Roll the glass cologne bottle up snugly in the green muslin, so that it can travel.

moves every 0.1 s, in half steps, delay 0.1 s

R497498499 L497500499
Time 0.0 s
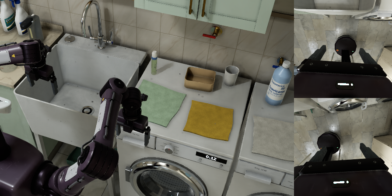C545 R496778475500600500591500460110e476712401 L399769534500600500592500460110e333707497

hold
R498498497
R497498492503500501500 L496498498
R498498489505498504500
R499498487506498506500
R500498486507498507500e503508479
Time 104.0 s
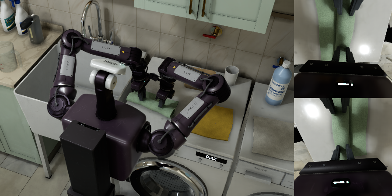C545 R530831573488599506545500589019e576740508 L506831585512599494455500411018e426738577

R500506504500500500509
hold
hold
hold
hold
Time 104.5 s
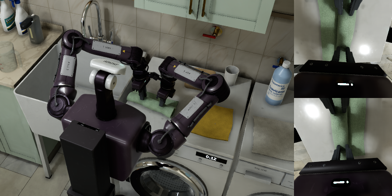C545 R530831574487599506545500589018e576740509 L506831585512599494455500411018e426739577

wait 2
R499504503 L499502503
R503504508 L500500507
R505504511e493496504 L503500512
R506502513 L505500516
R508502516 L505500516
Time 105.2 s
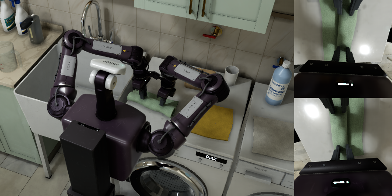C545 R531830576487599506545500589018e575739509 L507830588512599494455500411018e428739577

R509504518 L506500517
R510502520 L506500520
R507502519 L506500520
R506502517 L507500519
R508502516 L508500516
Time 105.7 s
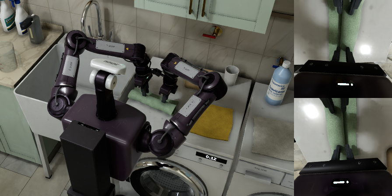C545 R534830581487599506546500589018e573740512 L510830593512599494455500411018e431739577

R506504513 L507500515
R505504511 L505502511
R503504508 L503502508
R502502506 L500500507
R501502502
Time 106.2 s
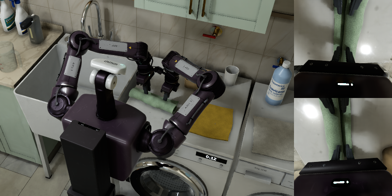C545 R536830585487599506545500589018e572740514 L512830596512599494455500411018e433740577

hold
L497502499
hold
R497500499 L497500499e505496497
R496494498 L497494499e504492495
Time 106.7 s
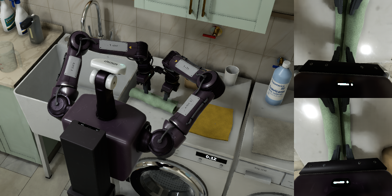C545 R536830585487599506545500589018e572740513 L512830597512599494455500411018e434739577

R497488495 L497488499
R497482495 L498484497
R495480496 L496480493
R491482489 L491482486
R487484480 L488486481
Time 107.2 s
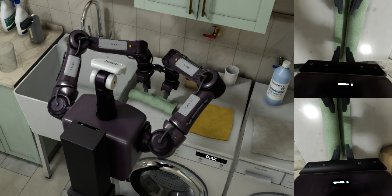C545 R535826584487599506545500589018e572738512 L511826595512599494455500411018e432737576

R486490474 L484490475
R484496470 L484494470
R483500468 L484500470
R482504471e507496489 L482504471
R486506478 L486506478
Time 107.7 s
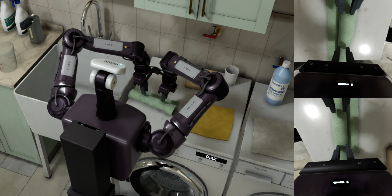C545 R532825577488599507545500589018e575738509 L508825589512599494455500411018e428736576

R490506485 L490508485
R495508492 L494508490
R498508497 L497506495
R497504499 L499504498
hold
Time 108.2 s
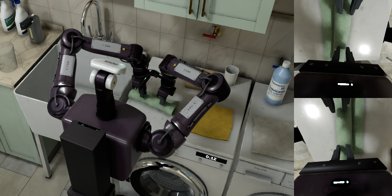C545 R530827574487599506545500589018e576738507 L506827586512599494455500411018e426737576

hold
hold
R494500490500500500506 L492500491500500500506
R489500483 L489500486
R488502481 L489502483
R492508484 L490504485
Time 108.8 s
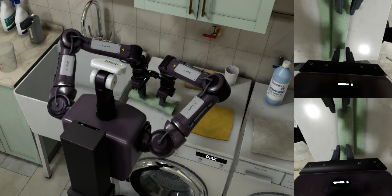C545 R529828572487599506545500589024e577738506 L505827584512599494455500411021e424737577

R495510489 L491508489
R497510495 L495510496e502500499
R497510499 L496510498
R498508501 L500506500
R500504504 L502502506
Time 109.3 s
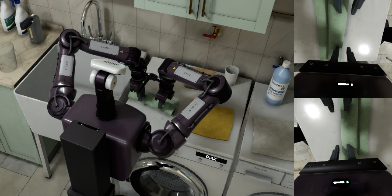C545 R529830570487599506546500589024e577739506 L504829582512599494455500411024e424737577

R502502511 L503500512
R506500517 L508498516
R509500522 L511498521
R512500526 L512498523
R512502526 L512498526
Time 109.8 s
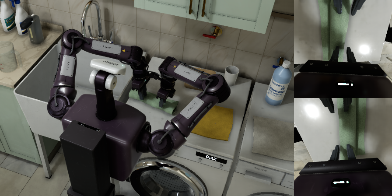C545 R531830575487599506546500589024e576740509 L507829587512599494455500411024e427738577

R512502526 L511500529
R510502524 L510502527
R508502521e487498513 L509504522
R507502519 L507504519
R505500516 L504502514
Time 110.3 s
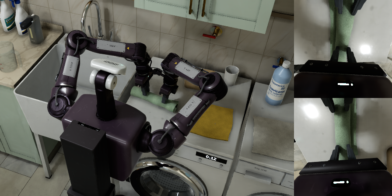C545 R534830581487599506545500589024e573740512 L510830594512599494455500411024e432739577

R502502511 L503502508
hold
hold
hold
R500500504 L499500503
R503500508 L501500509
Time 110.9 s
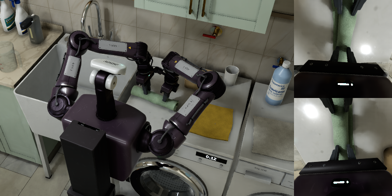C545 R535830583487599506545500589024e572740513 L511830596512599494455500411024e433739577

R505500511 L503498512
R505500516 L505496516
R508498521 L508496521
R509498522 L509498522
R512500523 L509500522
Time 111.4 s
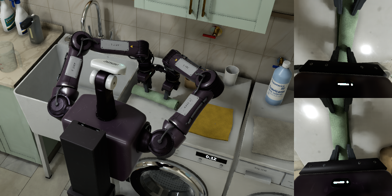C545 R537829587487599506545500589024e571740514 L513829599512599494455500411024e436740577

R512502523 L509500522
R510502524 L509500522e525502494
R510502524 L509500522e525502494
R508504521 L508500521
R506504517 L506502517
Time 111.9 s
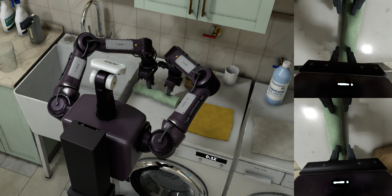C545 R540829594487599506545500589024e567741518 L516829606512599494455500411024e441741576

R506504513 L503502512
R503504508 L502502506
L499502503
hold
R497502499
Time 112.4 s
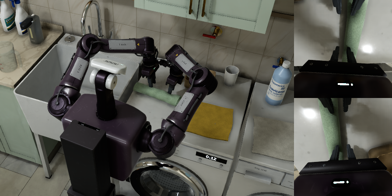C545 R542830597487599506545500589024e565742520 L518829609512599494455500411024e444742575

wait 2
R499502498 L497498499
R499500498 L498498501
R499498498 L498496501
R498496501 L497496499
R498496501 L497496499
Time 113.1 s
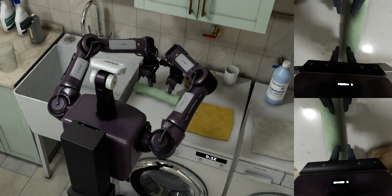C545 R542829598487599506545500589024e565742520 L518829609512599494455500411024e444742575

R497494499 L497496499
R499494498 L497494499
R500494500 L497492499
R498492501 L498492501
R497488499 L498490501
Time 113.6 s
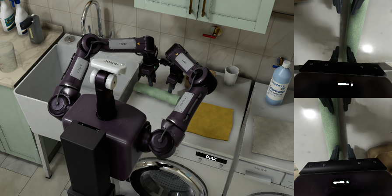C545 R542828598487599506545500589024e565742520 L518828610512599494455500411024e444741575

R497484499 L497486499
R496482498 L499482498
R496478498 L498480497
R496478498 L495478496
R496480498 L493480497
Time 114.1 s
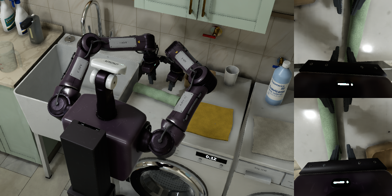C545 R542824598487599506545500589024e564740520 L518824610512599494455500411024e445739574

R495484496 L496484498
L496492498
hold
L497500499
hold
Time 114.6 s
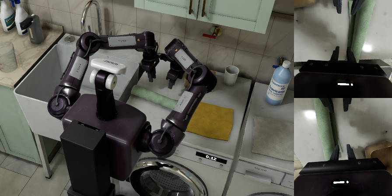C545 R542821598487599506545500589024e564738519 L518820609512599494455500411024e444738573

hold
R497498499
hold
hold
hold
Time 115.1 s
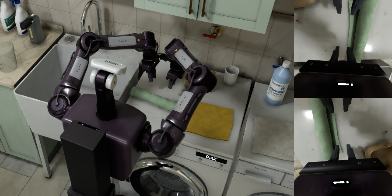C545 R542821598487599506545500589024e564738519 L518821610512599494455500411024e444738573

hold
hold
hold
hold
hold
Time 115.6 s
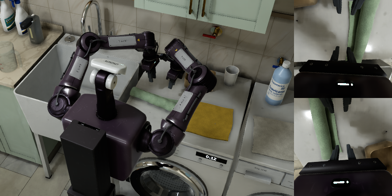C545 R542821598487599506545500589024e564738519 L518821610512599494455500411024e444738573

hold
hold
hold
hold
hold
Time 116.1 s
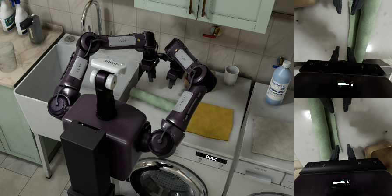C545 R542821598487599506545500589024e564738519 L518821610512599494455500411024e444738573

hold
hold
hold
hold
hold
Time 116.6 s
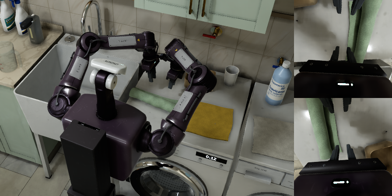C545 R542821598487599506545500589024e564738519 L518821610512599494455500411024e444738573

hold
hold
hold
hold
hold
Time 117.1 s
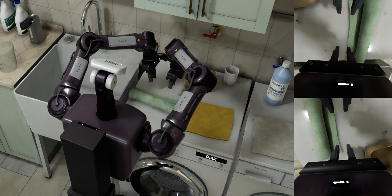C545 R542821598487599506545500589024e564738519 L518821610512599494455500411024e444738573

hold
hold
hold
hold
R493500488 L494498490
